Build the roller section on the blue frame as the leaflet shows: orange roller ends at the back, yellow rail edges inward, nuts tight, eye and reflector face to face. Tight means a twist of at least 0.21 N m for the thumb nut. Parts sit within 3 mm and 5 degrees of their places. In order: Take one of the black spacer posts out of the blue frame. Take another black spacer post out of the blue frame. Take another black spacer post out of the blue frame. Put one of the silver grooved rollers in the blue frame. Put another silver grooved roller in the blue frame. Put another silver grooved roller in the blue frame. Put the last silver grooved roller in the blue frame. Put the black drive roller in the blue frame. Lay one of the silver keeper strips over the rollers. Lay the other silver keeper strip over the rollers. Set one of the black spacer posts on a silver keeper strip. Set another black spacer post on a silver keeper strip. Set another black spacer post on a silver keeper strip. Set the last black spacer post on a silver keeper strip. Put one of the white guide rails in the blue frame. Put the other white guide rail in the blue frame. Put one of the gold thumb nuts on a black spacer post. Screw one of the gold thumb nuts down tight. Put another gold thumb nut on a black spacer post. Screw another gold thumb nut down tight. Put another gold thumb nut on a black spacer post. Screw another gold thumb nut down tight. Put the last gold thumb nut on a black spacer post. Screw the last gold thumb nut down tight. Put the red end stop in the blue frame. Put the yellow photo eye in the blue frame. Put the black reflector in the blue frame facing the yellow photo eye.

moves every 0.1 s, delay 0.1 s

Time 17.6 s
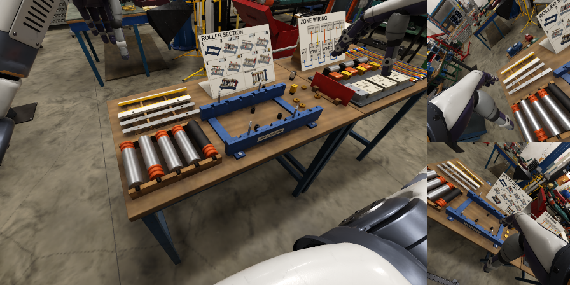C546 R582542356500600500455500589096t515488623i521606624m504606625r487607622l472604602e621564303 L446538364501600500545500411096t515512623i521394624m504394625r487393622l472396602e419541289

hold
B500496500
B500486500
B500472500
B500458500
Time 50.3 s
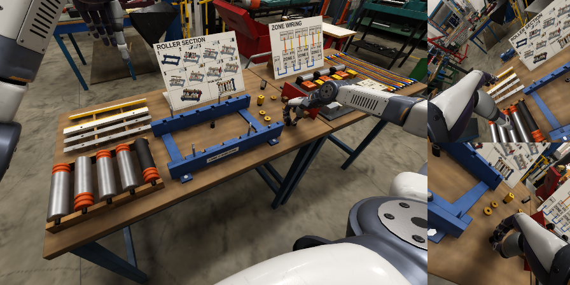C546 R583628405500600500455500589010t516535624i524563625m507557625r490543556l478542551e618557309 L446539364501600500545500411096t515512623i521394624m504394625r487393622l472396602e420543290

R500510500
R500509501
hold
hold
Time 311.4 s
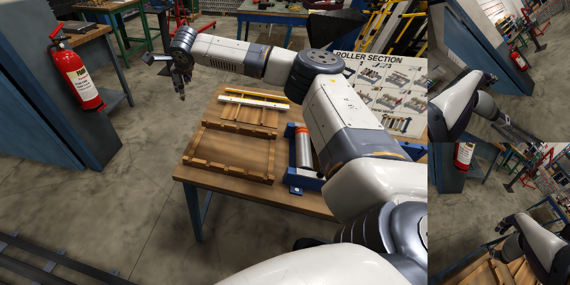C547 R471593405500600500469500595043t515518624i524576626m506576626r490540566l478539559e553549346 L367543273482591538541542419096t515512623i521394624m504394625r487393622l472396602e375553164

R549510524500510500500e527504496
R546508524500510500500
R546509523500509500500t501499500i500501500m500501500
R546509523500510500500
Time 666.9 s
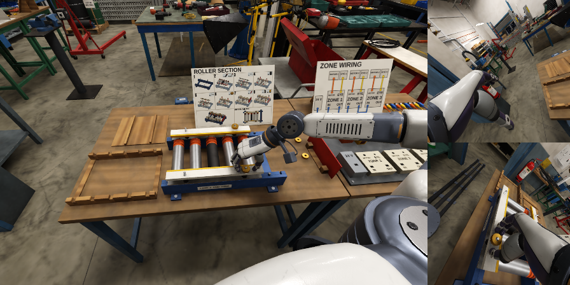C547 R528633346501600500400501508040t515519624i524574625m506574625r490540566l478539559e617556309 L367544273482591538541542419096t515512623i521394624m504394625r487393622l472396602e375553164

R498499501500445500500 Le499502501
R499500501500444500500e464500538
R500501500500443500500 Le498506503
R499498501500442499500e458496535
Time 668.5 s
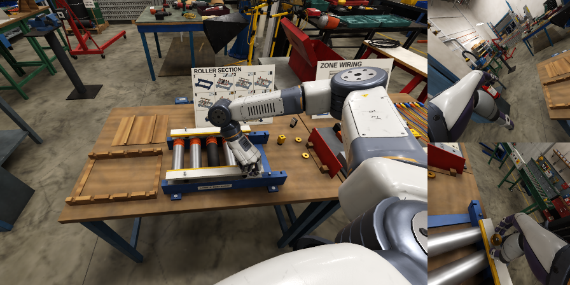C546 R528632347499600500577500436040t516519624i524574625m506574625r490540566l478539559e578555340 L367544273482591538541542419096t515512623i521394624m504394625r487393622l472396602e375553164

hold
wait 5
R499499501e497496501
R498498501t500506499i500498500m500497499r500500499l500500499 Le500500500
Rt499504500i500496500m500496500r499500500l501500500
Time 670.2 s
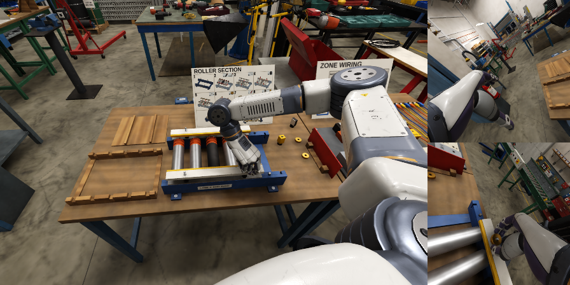C546 R528631347500600500576500436027t515528624i524570625m506570625r490540566l479539560e578555340 L367544273482591538541542419096t515512623i521394624m504394625r487393622l472396602e375553164

Rt500501500i500499500
Rt501508498i499495499m500496499r500500498l500500499
Rt501516495i499491498m500492498r500500497l501500497
Rt502520493i499490498m500490497
Rr500500497
Rt502520494i499490498m499491497r500500497l500500498
Rl500500498
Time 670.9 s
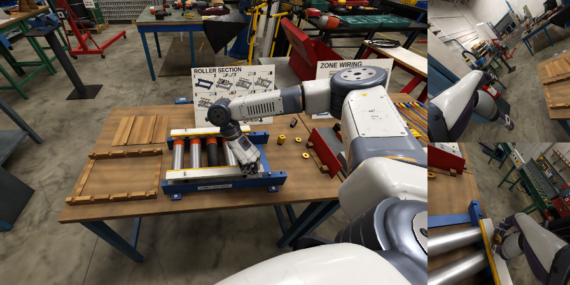C547 R528631347500600500576500436023t515531624i524568625m506569625r490540564l479539557e578555340 L367544273482591538541542419096t515512623i521394624m504394625r487393622l472396602e375553164

Rr500500497l500500498
Rm500491497r500500497l501501498
hold
Rr500501497l500501498
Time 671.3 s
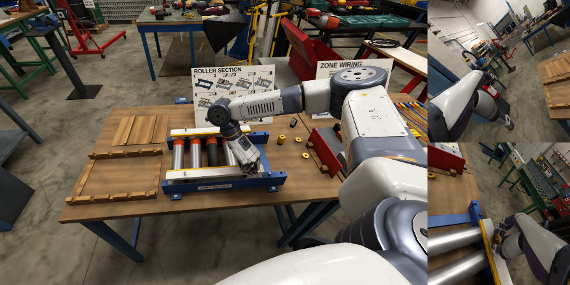C547 R528631347500600500576500436022t515531624i524568625m506568625r490540559l479540554e578555340 L367544273482591538541542419096t515512623i521394624m504394625r487393622l472396602e375553164

hold
R500499499
R500498499t502520493r500501499l500501498
R500497499
hold
R500497499r499501499
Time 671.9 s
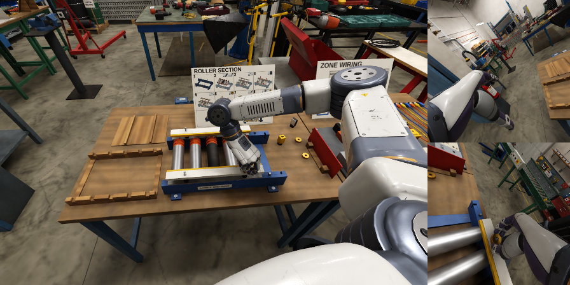C547 R528631347500600500576500436022t515531624i524568625m506568625r490541557l478542551e578555340 L367544273482591538541542419096t515512623i521394624m504394625r487393622l472396602e375553164

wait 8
R500497499
R500496500
R500495500
hold
hold
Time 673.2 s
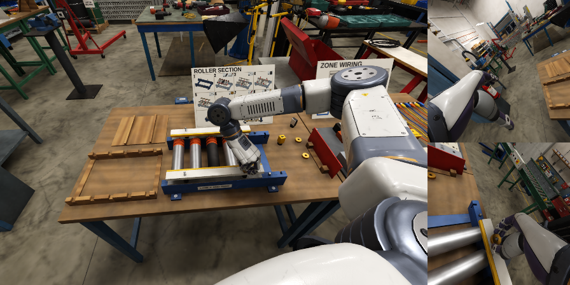C547 R528631347500600500576500436022t515531624i524568625m506569625r490542556l478542551e578555340 L367544273482591538541542419096t515512623i521394624m504394625r487393622l472396602e375553164

Rt502512496m500491497r500501500
Rt502513495i499494498
hold
hold
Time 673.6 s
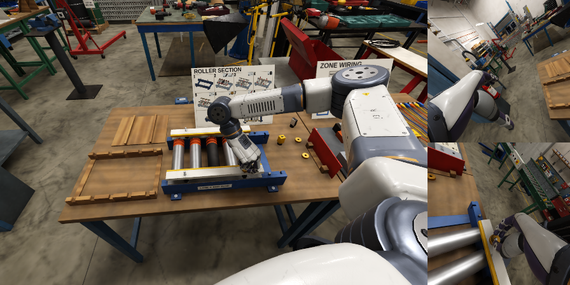C546 R528630347500600500576500436013t515537623i524564624m506567625r490543556l478542551e578554340 L367544273482591538541542419096t515512623i521394624m504394625r487393622l472396602e375553164

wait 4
Rt502512495m500492497
Rt501501499i499500500m500497499r500499502l500499501
Rt500488501i500507501m500504500r500498506l501498506
Rt500483502i500510501m500507501r500496507l501497506
Rt500482502i500512501m500508501r500499507l501498507
Rt500490501
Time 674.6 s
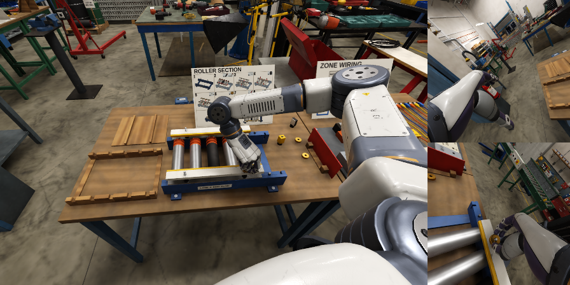C546 R528630347500600500576500436025t515529623i524569625m506570625r490540561l479539555e578554340 L367544273482591538541542419096t515512623i521394624m504394625r487393622l472396602e375553164

Rt500497500i500502500m500501500r500500502l500500502
Ri500499500r500500501
R501501500r500500501
R502502500
R503503501
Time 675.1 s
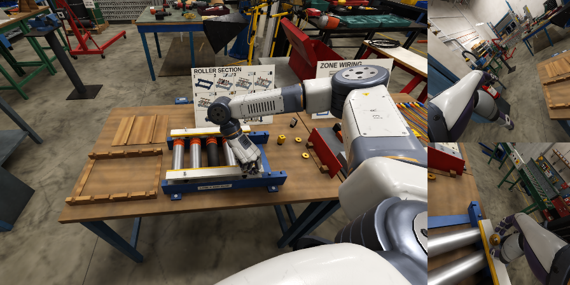C546 R528630347500600500576500436040t515519624i524574625m506574625r490540566l479539559e578555340 L367544273482591538541542419096t515512623i521394624m504394625r487393622l472396602e375553164

R503503502
R502504502
R501503501
R500502500
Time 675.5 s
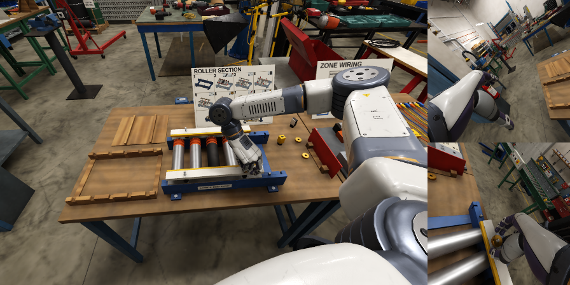C546 R529631348500600500576500435039t515520624i524574625m506574625r490540566l479539559e579555340 L367544273482591538541542419096t515512623i521394624m504394625r487393622l472396602e375553164

hold
Rt500504500i500495500m500495500
hold
Rt500504500i500495500m500495500
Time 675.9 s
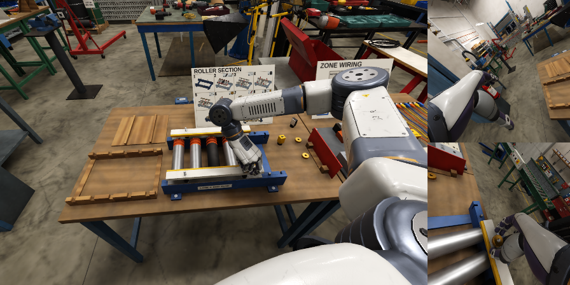C546 R529632348500600500576500436035t515521624i524572625m506572626r490540566l479539559e579555340 L367544273482591538541542419096t515512623i521394624m504394625r487393622l472396602e375553164

Rt500504500i500495500m500495500
Ri500495500m500494500
Rt500503500i500495500m500500499
Rt500504500i500495500
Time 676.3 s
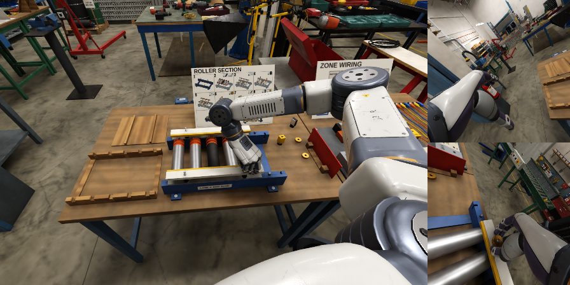C546 R529632347500600500576500436026t516525624i524565625m506568626r490540566l479539559e579555340 L367544273482591538541542419096t515512623i521394624m504394625r487393622l472396602e375553164

Ri500495500m500501499
Rt499499500i500499500
Rt501512497i499493498m500492498r500500499
R500500500t503527490i498486495m500485495r500500497l500501498
Rt504534486i497482493m499482493l501500497
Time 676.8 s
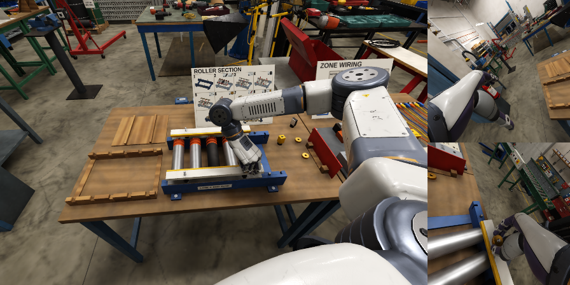C546 R529632348500600500576500436022t515528624i524563626m506568625r490540566l479539559e579555340 L367544273482591538541542419096t515512623i521394624m504394625r487393622l472396602e375553164

Rt503530488i497485494m499485494r500500497l501500497
Rt502527490i497486495r500500497l501501497
Rt502530487i497485494m500483493l500500498
Rt501533485i498483493m500481492r500500497l500500498
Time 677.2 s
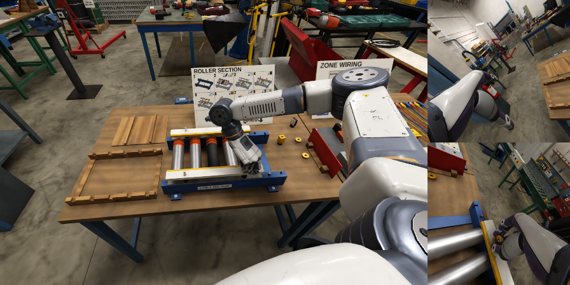C547 R529632348500600500576500435018t517531624i523561625m505567625r490540562l479540555e579555340 L367544273482591538541542419096t515512623i521394624m504394625r487393622l472396602e375553164

Rt501536482i497481492m500479491r500501497l500500498
Rl500501498
Ri496483493r500501497l500501498
R499500498500504500500t501535483
R499500498500510500500e502498499
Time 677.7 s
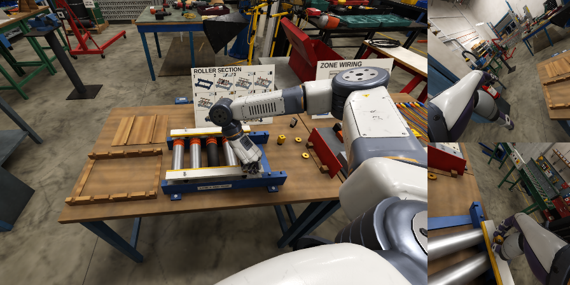C547 R529632348500600500576500435017t518532623i523560625m506567625r490541558l479540553e579555340 L367544273482591538541542419096t515512623i521394624m504394625r487393622l472396602e375553164

R499500498500513500500t500535483r500501499l500501499 Le500500500
R498500497500513501500e503499499
R494500497500509501500t497522488i499486494m499479491
Rt497518490i499486494r499501499l500501500
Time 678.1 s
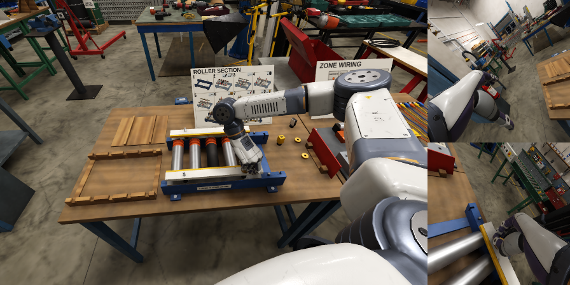C547 R530632348500600500566500425000t523549617i521554623m506563624r490542557l478541551e579555339 L367544273482591538541542419096t515512623i521394624m504394625r487393622l472396602e374553164

Ri498485494
R493499500t496519489i497484493m498481491
Rt496519489i498483493m498480491
hold
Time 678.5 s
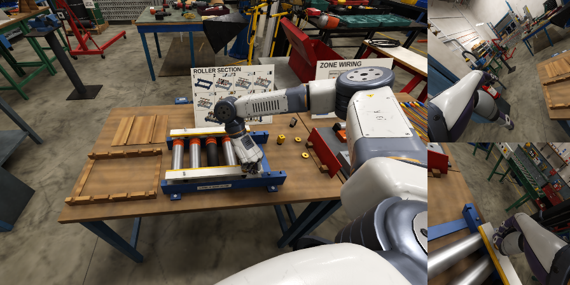C546 R530632347501600500563499423000t524550618i521554624m507562624r489543556l478542551e580555339 L367544273482591538541542419096t515512623i521394624m504394625r487393622l472396602e374553164

Rt496520488i494483493m499480491
Rt496521488m499479491
Rt496522487
Ri494482491
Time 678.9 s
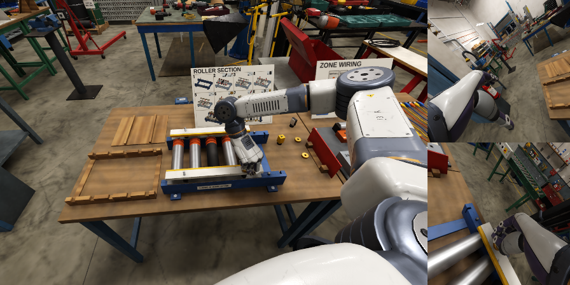C546 R530632347501600500563499423000t525550618i525554625m500561625r489543556l478542551e580555339 L367544273482591538541542419096t515512623i521394624m504394625r487393622l472396602e374553165

R492499501t497520489i495482491
R492496501t495510495i497488495m506485493r500500502l501499502
R492493501t492492503i500501499m506495498r500499504l501497504
R492490501t490481506i502508501m505501500r501498508l501498507
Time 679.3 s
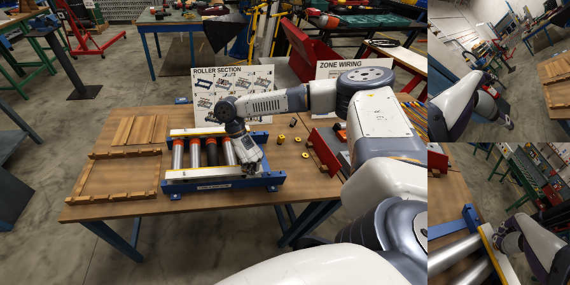C546 R530631347501600499563499423000t525550619i523554625m502561626r490542557l478541552e580555339 L367544273482591538541542419096t515512623i521394624m504394625r487393622l472396602e374553164

R493489501t489476505i501511500m502504499l500499504
R491490498t487469505i501513500m502508498r500499505l500500502
R492493497t490478502i500507500m502506499l500500502
Rt498488500i499509500m501509500r500500502
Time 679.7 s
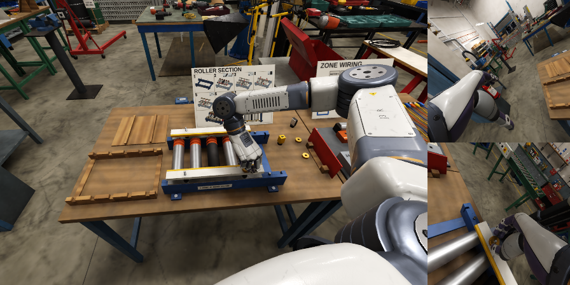C546 R529628347500600500563500423027t514525624i524567625m506568625r490540565l479540557e581554339 L367544273482591538541542419096t515512623i521394624m504394625r487393622l472396602e375553165

R501501500t501497500
R502506500t503500500i500505500m499504500
R501509500m499501500
R499509499l500499501
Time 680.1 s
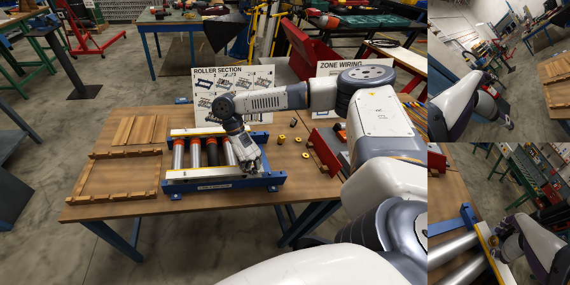C546 R528629346500600500563500422040t514519624i524574625m507574625r490540566l479540559e580554339 L367544273482591538541542419096t515512623i521394624m504394625r487393622l472396602e375553164

R499507499
R500506500
R501504501
hold
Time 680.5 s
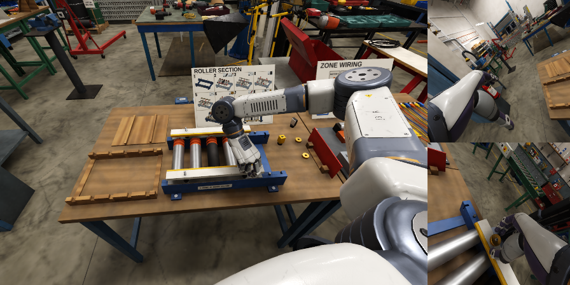C546 R528631346500600500563500422040t515519624i524574625m506574625r490540566l479539560e580555340 L367544273482591538541542419096t515512623i521394624m504394625r487393622l472396602e375553164

hold
Rt500505500i500496500m500496500
hold
Rt500505500i500496500m500496500
R500500500t500504500i500496500m500496500
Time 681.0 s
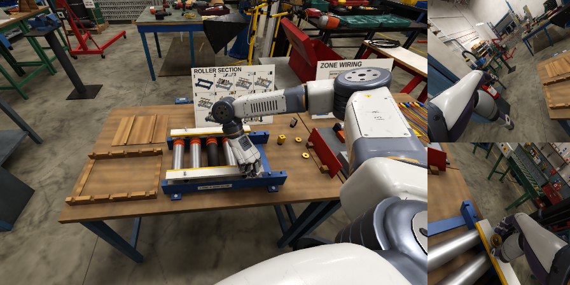C546 R528632346500600500563500422036t515521624i524572625m506573625r490540566l479539560e580555340 L367544273482591538541542419096t515512623i521394624m504394625r487393622l472396602e375553164

Rt500504500i500496500m500496500
Rt500504500i500496500m500496500
Rt500501500i500495500m500496500
Rt500501500i500499500m500499500
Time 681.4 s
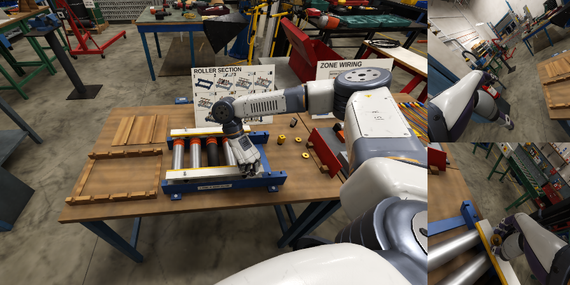C546 R528632346500600500563500422025t515526625i524566626m506567625r490540566l479539560e580555340 L367544273482591538541542419096t515512623i521394624m504394625r487393622l472396602e375553164

Rt501518495i499492498m500493497r500500498l500501498
Rt503533487i498485495m499486494r500500497l501500497
Rt505541481i497480493m499482492
Rt505538482r500500497l501501497
Rt505539482i496479492m500481492r500500497l501500497
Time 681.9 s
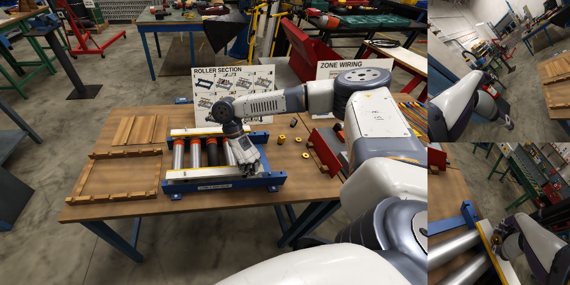C547 R528632346500600500563500422021t515530624i525566625m505565625r490540563l479539557e580555339 L367544273482591538541542419096t515512623i521394624m504394625r487393622l472396602e375553164

hold
Rr500500497l500500498
Rt505539481l500500498
hold
Rr500501497l500501498
hold
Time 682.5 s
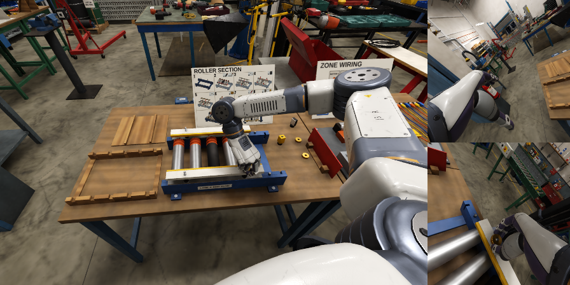C547 R528632346500600500563500422021t515529624i524565625m506565625r491540559l479539553e580555339 L367544273482591538541542419096t515512623i521394624m504394625r487393622l472396602e375553164

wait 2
R499500500r499501499l500501499
R498500501
R498500502
R497500503
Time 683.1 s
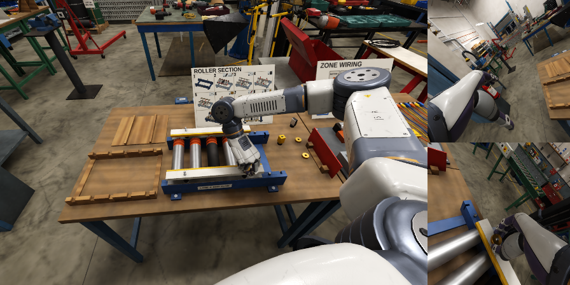C547 R528632347500600500563500422021t515529624i524566625m506565625r490542557l479541551e579555340 L367544273482591538541542419096t515512623i521394624m504394625r487393622l472396602e375553164

R496500504
R496500505
Rt504537482i497477491m500480490r500501499
hold
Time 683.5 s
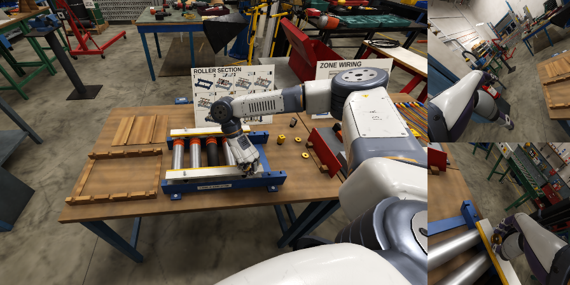C546 R528632347500600499563499423021t515531624i524567625m506566625r490542556l478541551e578556340 L367544273482591538541542419096t515512623i521394624m504394625r487393622l472396602e375553165

hold
hold
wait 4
R497500505501506501500
R498500505501512501500
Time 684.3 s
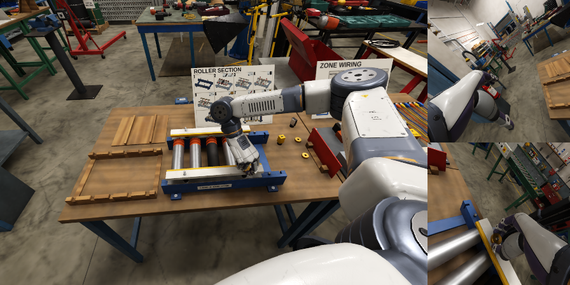C546 R527632347500600499563499422021t516531623i525567625m507567625r490543556l478541551e578556341 L367544273482591538541542419096t515512623i521394624m504394625r487393622l472396602e375553165

R498500505501516500500t504535483m498478490
R498500505501514500500
R497500505501509501500
R497500504501504501500t509535484m499476489
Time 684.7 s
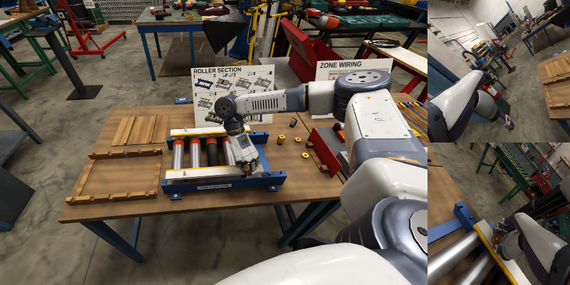C546 R528632348501600499547499412020t511532623i526566625m506568625r490543556l478541551e580556340 L367544273482591538541542419096t515512623i521394624m504394625r487393622l472396602e375553165

hold
Rt511535484
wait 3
Rt511535483i494477491
hold
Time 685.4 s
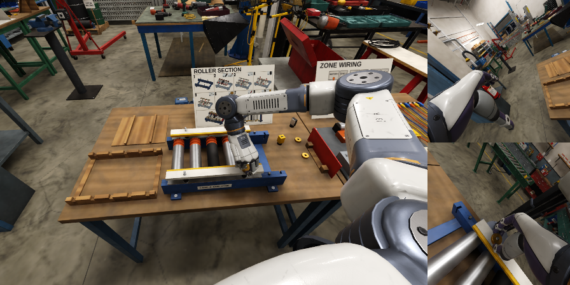C546 R528632348501600499546499411020t512532623i526566625m508568625r490543556l478541551e581557340 L367544273482591538541542419096t515512623i521394624m504394625r487393622l472396602e375553165

hold
R497500505501507501500t512536483e501496500
R497500506501513501500
R497499506501516501500
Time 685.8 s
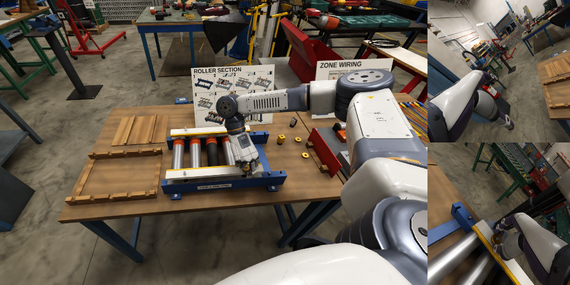C546 R528631348501600499542499409021t513531623i524567625m509568625r490543556l478541551e581556340 L367543273482591538541542419096t515512623i521394624m504394625r487393622l472396602e375553165

R497499506501515501500
R497499505501511501500t513536483m496474488
hold
hold
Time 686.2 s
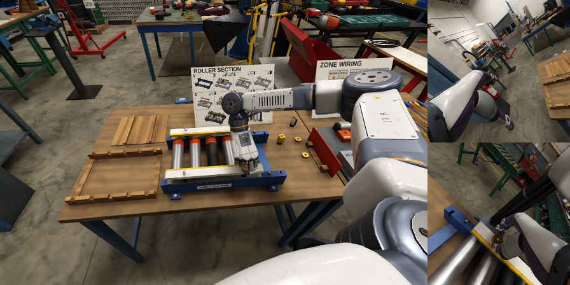C546 R528631348501600499527499404019t520533623i523566625m506569626r490543556l478541551e583556338 L367543273482591538541542419096t515512623i521394624m504394625r487393622l472396602e374553165

Rt495529484i498480493m500478490
R491499508t492507496i499484494
Rt492509495i499480493m501480491
hold
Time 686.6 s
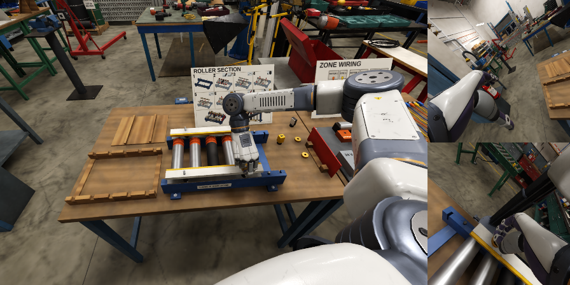C546 R529631347501600499527499404000t527558613i522563625m504564624r490543556l478541551e584556339 L367543273482590538541543419096t515512623i521394624m504394625r487393622l472396602e374553166

hold
Rt493509495i497478491m502478490
Rt494510495
Rt494510495i497477491
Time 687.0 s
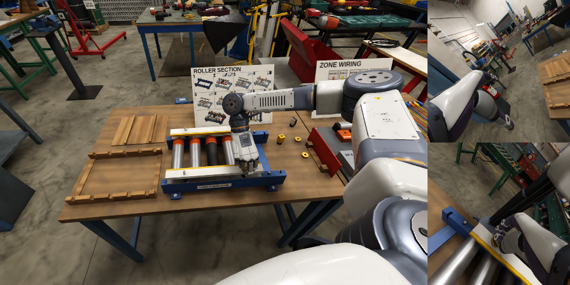C546 R528631347501600499527499404000t526558613i523563625m507564625r490543556l478541551e584556339 L367543273482590538541543419096t515512623i521394624m504394625r487393622l472396602e374553166

R496500510502503501500
R497501511502509501500
R498501512501515501500
R499501512501518500500
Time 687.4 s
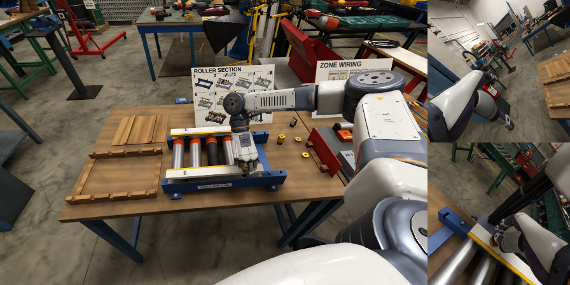C546 R528631347500600499520499402000t526559614i525564626m511564625r490543556l478541551e585556338 L367543273482591538541543419096t515512623i521394624m504394625r487393622l472396602e375553166

R499501511502517500500
hold
R498501511501505501500
hold
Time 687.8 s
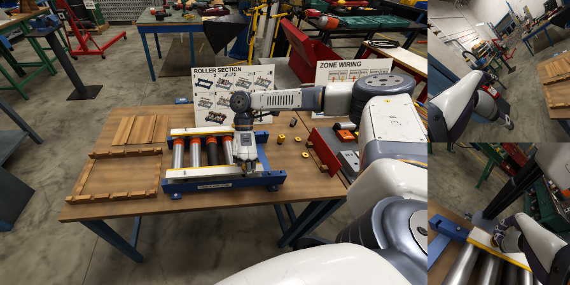C546 R528631347501600499503499400000t526559614i525563626m511564626r490543556l478541551e588556337 L367543273482590538541543419096t515512623i521394624m504394625r487393622l472396602e375553166

hold
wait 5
R498502511502502501500
R499502511502508501500
R499501511502514501500
